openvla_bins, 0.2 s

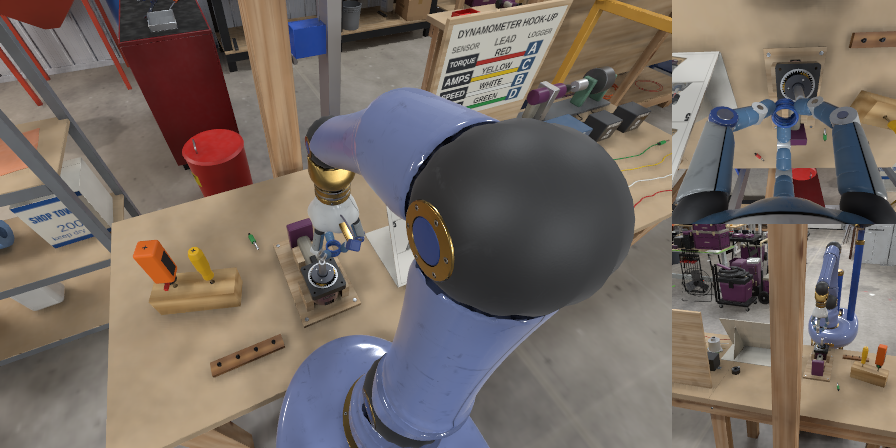R -4 44 645, 1 64 77, -99 -10 10, 26, tips 0 -19 146, 19 11 146, -19 10 146. Base. Camera 733, 0 -64 -77

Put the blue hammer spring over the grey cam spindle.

115 132 130 128 125 124 19 128 128 128 128 128 128 128 128 128 128 128 128
